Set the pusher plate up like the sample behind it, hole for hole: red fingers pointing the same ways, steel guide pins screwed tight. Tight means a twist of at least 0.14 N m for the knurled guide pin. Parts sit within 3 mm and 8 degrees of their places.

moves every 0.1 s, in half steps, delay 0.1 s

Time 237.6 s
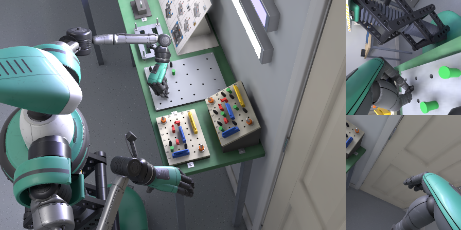C558 R479835389500600500599500514096t515488623i521606624m504606625r487607622l472604602e422810309 L468915530536586465570499571001t515468625i516447626m507457569r490459561l479460555e392854549

L501506498
L501504498t501494498i501504498
hold
hold
L500500500
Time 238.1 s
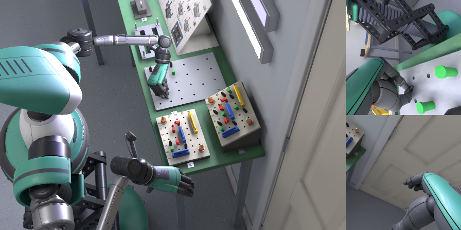C558 R479835389500600500599500514096t515488623i521606624m504606625r487607622l472604602e422810309 L468916530536586465570499572001t515468624i516446626m507457569r490459561l479460555e392855548

hold
hold
hold
hold
hold
L498500499500502500500t501497500i500503500
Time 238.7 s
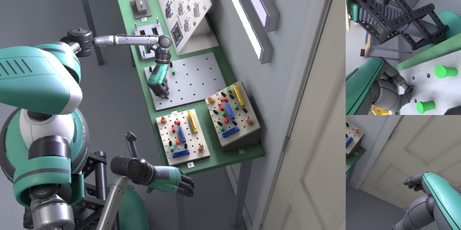C558 R479835389500600500599500514096t515488623i521606624m504606625r487607622l472604602e422810309 L468916530536586465570499572001t515467624i517446626m507457569r490459561l479460555e392855548

L498500499501502498500t500499500i500499500
L500500500t500501500i500499500
Lt500502500i500499499
Lt501502500i500496500
L500498500t500502499i499493500
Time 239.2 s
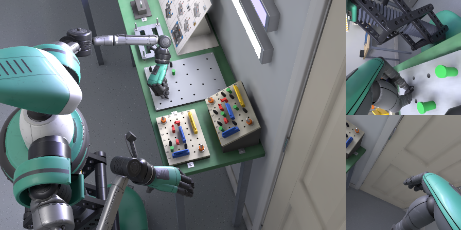C558 R479835389500600500599500514096t515488623i521606624m504606625r487607622l472604602e422810309 L468916530537586465571499571003t514470625i517447626m507457569r490459561l479460555e392855548

L500492500502490504500t500507499i498481499m500500502r500500502l500500502
L500486497504474505500t500507500i498480499m500500504l500501502
L498482496507450510500t500503501i499491498m500500504r500501503l500501503
L498482493508428516500t501499500i500500499r500500502l500500502
L500480493507410520500t500496500m500500502r500500502l500500502
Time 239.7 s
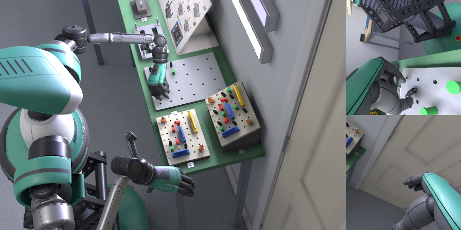C558 R479835389500600500599500514096t515488623i521606624m504606625r487607622l472604602e422810309 L468914530539590478551499586018t515476624i515430625m507457572r491460564l479461558e387853550

L502480494506404522500t500497500
L504480495502402524500r500500501e452434526
L505480494497400523500
L505480496493400522500
L507480498489400522500e491418521
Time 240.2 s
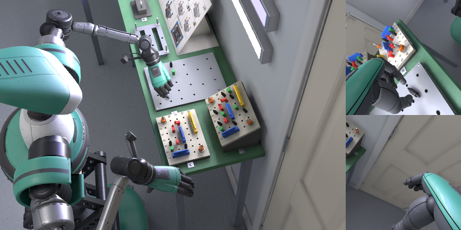C558 R479835389500600500599500514096t515488623i521606624m504606625r487607622l472604602e422810309 L468909529524597509470499595013t515473624i515433625m507457574r491460566l478461559e375839556

L508480496484404518500e488456509
L506482495482410514500e472508494
L507486498483418509500e464540485
L507488500484428508500t500498500i500501500e472542484
L504496501488446506500t500497500i500502500
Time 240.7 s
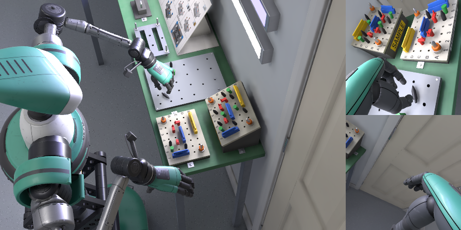C558 R479835389500600500599500514096t515488623i521606624m504606625r487607622l472604602e422810309 L469905528504600505411501546013t515473624i515433625m507457574r491460566l478461559e369832558

L503506500492464504500t500495499i500504499m500500498r500500498l501500498
L501508498496480502500t500499500i499500500m499500501r500500501l501500500
Lt500496499i500503499m499500500r499500500l500500499
L500500500t500502500i500499500m500500501r500500501l500500501
Li500500501
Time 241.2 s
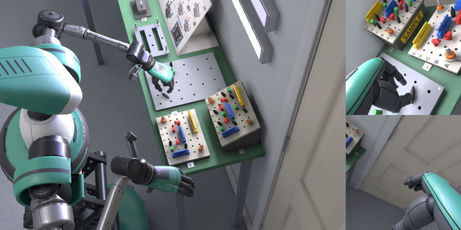C558 R479835389500600500599500514096t515488623i521606624m504606625r487607622l472604602e422810309 L470906528501600500403501525007t515468624i515436625m506457574r490460565l479461559e367838555

hold
Le492520491
Le484548478
Le481568465
Le483572459
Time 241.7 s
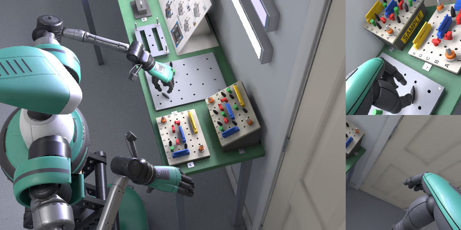C558 R479835389500600500599500514096t515488623i521606624m504606625r487607622l472604602e422810309 L470906528501600500403501525010t515471624i515435626m507457574r491460566l479461559e365842553

Le488570456
Le494568452
Le498566450
Le499544464
hold
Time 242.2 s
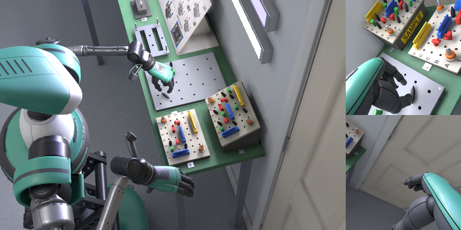C558 R479835389500600500599500514096t515488623i521606624m504606625r487607622l472604602e422810309 L470906528501600500403501525010t515471624i515435626m507457574r491460566l479461559e363860542

hold
hold
L501494498508490499500t500501500i500500499
L501492498517476498500
L502496497530456497500e503522480
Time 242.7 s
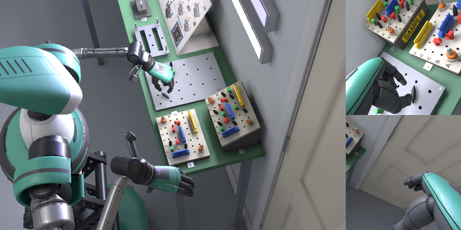C558 R479835389500600500599500514096t515488623i521606624m504606625r487607622l472604602e422810309 L470905528501600504402500520010t515471624i515436625m507457574r491460566l479461559e362862540

L504504498541442499500i500499500
L510510497552430504500
L512516497557422511500
L514518498557418518500
L512518497552420524500
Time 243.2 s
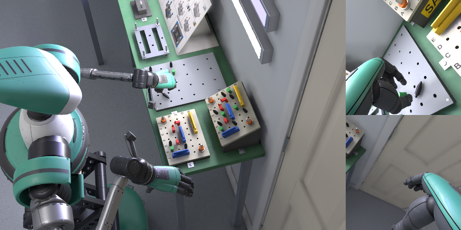C558 R478835389500600500599500514096t515488623i521606624m504606625r487607622l472604602e422810309 L471907530485591539407500464011t515472624i515435625m507457574r491460566l479461559e372874530

L511516496542434524500
L509514494527456521500
L504510498515476514500
hold
hold
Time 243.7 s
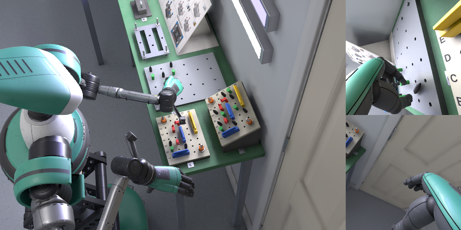C558 R479835389500600500599500514096t515488623i521606624m504606625r487607622l472604602e422810309 L472910530452574547430501428011t515472624i515435625m507457574r491460566l479461559e396881516

hold
L500510500
L498520499
L498526499
L500522500
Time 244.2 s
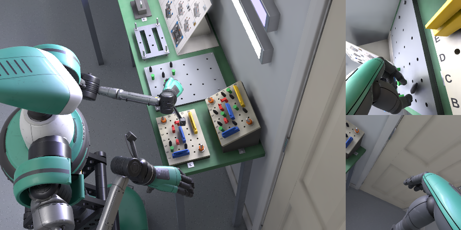C558 R479835389500600500599500514096t515488623i521606624m504606625r487607622l472604602e422810309 L471913529452574547430501428011t515472624i515435625m507457574r491460566l479461559e396881515

L500512500
hold
hold
L500500500
L499504502
L500510500
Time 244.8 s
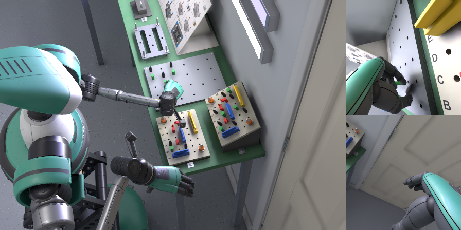C558 R479835389500600500599500514096t515488623i521606624m504606625r487607622l472604602e422810309 L471915529452574547430501429011t515472624i515435625m507457574r491460566l479461559e396882515

L500510500
L500508500
hold
L500500500
hold
Lt502500501
Lt502500501
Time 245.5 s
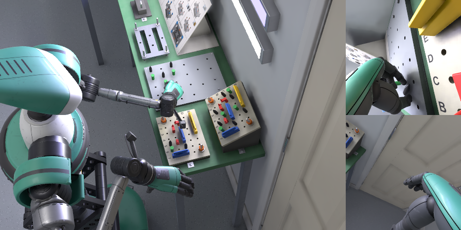C558 R479835389500600500599500514096t515488623i521606624m504606625r487607622l472604602e422810309 L471917529452574547430500428011t514472624i515435625m507457574r491460566l479461559e396882514

hold
Lt503500500
Lt503498500
L499500502t501494500i500504500
hold
Lt501494499
Lt501494500i500499500
Lt501495500i500499500
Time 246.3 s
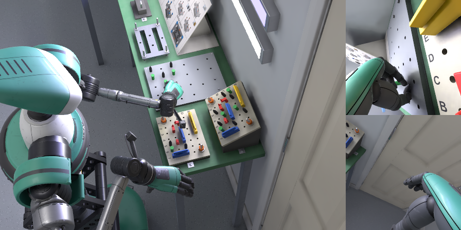C558 R479835389500600500599500514096t515488623i521606624m504606625r487607622l472604602e422810309 L471917529452574547430500429005t514467625i515438625m507457574r491460566l479461559e396882514

Lt501496500
Lt501494500
Lt501494500
hold
Lt501496498i500505499
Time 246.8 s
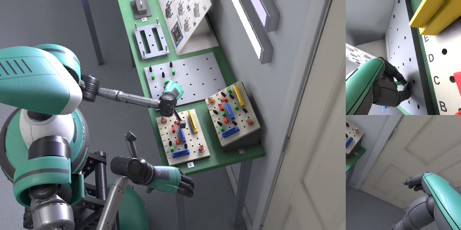C558 R479835389500600500599500514096t515488623i521606624m504606625r487607622l472604602e422810309 L471917529452574547430501429000t514461625i515436625m507457574r491460566l479461559e396882514

Lm500500497r499500498l500500498
Lt502496498i501507498r500500497
Lt501496499i501506499m500500497l500500497
Lm500500497r500500497
Lr500499498l500499498
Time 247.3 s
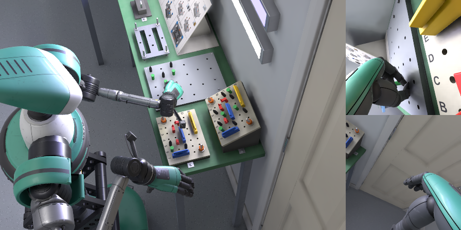C558 R479835389500600500599500514096t515488623i521606624m504606625r487607622l472604602e422810309 L471917530452574547430501429000t514460624i515438625m507457571r490460563l479461557e396882514

hold
hold
L500486497495500496500
L501472496492502491500
L503466490483506482500
